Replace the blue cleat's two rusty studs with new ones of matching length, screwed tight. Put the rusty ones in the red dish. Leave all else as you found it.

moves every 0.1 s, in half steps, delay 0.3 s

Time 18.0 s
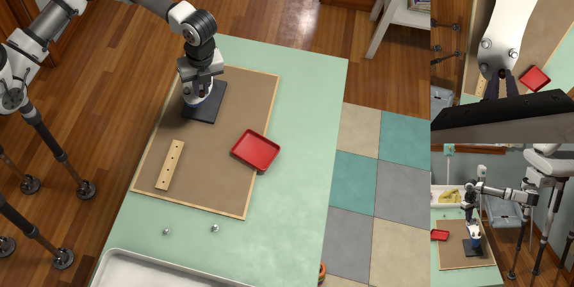C559 R493719421500600501592499539015e420667473

R503500499500380500500e502504501
R503500499500380500500e500500500
R503500499501380498500e499502502
R503500499499380497500
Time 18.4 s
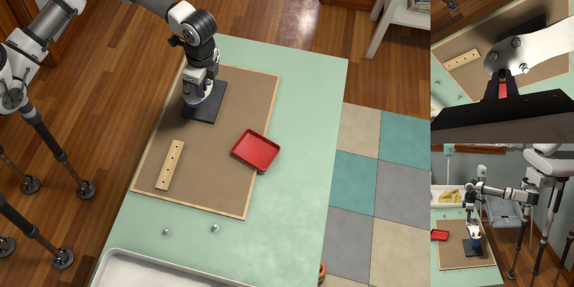C559 R493719421499600501533500594015e419667473

R503500499498380499500e499502502
R502500501501380498500e499504502
R502500501501380498500
R502500501500380500500e499502502
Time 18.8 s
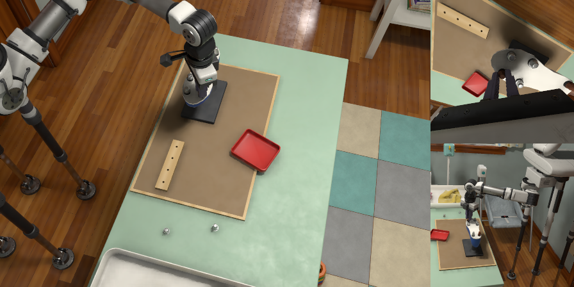C559 R493719421499600500452499588015e420667473

R502500501500390500500e501504503
R500500500500406500515
R500500500501440498508
R500500500501478498500
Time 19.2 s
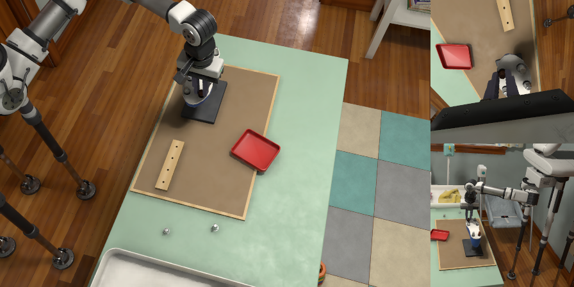C559 R493719420499600499403499524015e419667473

R499500502500528500500
R499500502500570500500
R502500501500600500500
R501500498500612500500
